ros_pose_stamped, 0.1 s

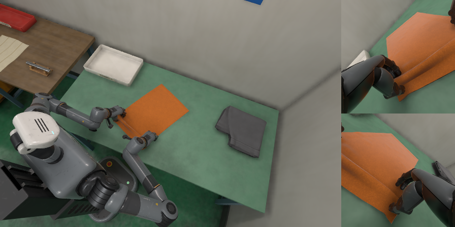R 409 -121 21, -4 0 -100, 100 4 -4, 52, tips 17 12 124, 27 81 125, 6 81 124, -16 81 121. L 401 125 19, -1 1 -100, -100 -1 1, 32, tips 17 -25 123, 26 -72 124, 6 -74 124, -14 -67 121. Base. Camera 178 -403 1162, 38 24 -90, 65 -75 8
right_pose: {position: {x: 0.4088, y: -0.1208, z: 0.0206}, orientation: {x: -0.694, y: -0.720, z: 0.012, w: 0.015}}
right_gripper: {position: 0.0524}
right_thumb: {thumb_x: 0.0170, thumb_y: 0.0121, thumb_z: 0.1242}
right_index: {index_x: 0.0267, index_y: 0.0812, index_z: 0.1248}
right_middle: {middle_x: 0.0056, middle_y: 0.0809, middle_z: 0.1243}
right_ring: {ring_x: -0.0157, ring_y: 0.0812, ring_z: 0.1209}
left_pose: {position: {x: 0.4009, y: 0.1246, z: 0.0186}, orientation: {x: -0.711, y: 0.703, z: 0.007, w: 0.003}}
left_gripper: {position: 0.0315}
left_thumb: {thumb_x: 0.0167, thumb_y: -0.0250, thumb_z: 0.1232}
left_index: {index_x: 0.0258, index_y: -0.0722, index_z: 0.1244}
left_middle: {middle_x: 0.0056, middle_y: -0.0738, middle_z: 0.1243}
left_ring: {ring_x: -0.0144, ring_y: -0.0672, ring_z: 0.1210}
base: {forward: 0.0000, left: 0.0000, turn_left: 0.000}

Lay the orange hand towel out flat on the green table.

right_pose: {position: {x: 0.4086, y: -0.1201, z: 0.0189}, orientation: {x: -0.686, y: -0.727, z: 0.024, w: 0.024}}
right_gripper: {position: 0.0527}
right_thumb: {thumb_x: 0.0169, thumb_y: 0.0121, thumb_z: 0.1232}
right_index: {index_x: 0.0267, index_y: 0.0814, index_z: 0.1244}
right_middle: {middle_x: 0.0056, middle_y: 0.0816, middle_z: 0.1242}
right_ring: {ring_x: -0.0152, ring_y: 0.0813, ring_z: 0.1209}
left_pose: {position: {x: 0.4008, y: 0.1246, z: 0.0154}, orientation: {x: -0.711, y: 0.703, z: 0.010, w: 0.001}}
left_gripper: {position: 0.0324}
left_thumb: {thumb_x: 0.0166, thumb_y: -0.0240, thumb_z: 0.1234}
left_index: {index_x: 0.0259, index_y: -0.0721, index_z: 0.1245}
left_middle: {middle_x: 0.0056, middle_y: -0.0738, middle_z: 0.1245}
left_ring: {ring_x: -0.0145, ring_y: -0.0675, ring_z: 0.1211}
base: {forward: 0.0002, left: 0.0000, turn_left: 0.000}
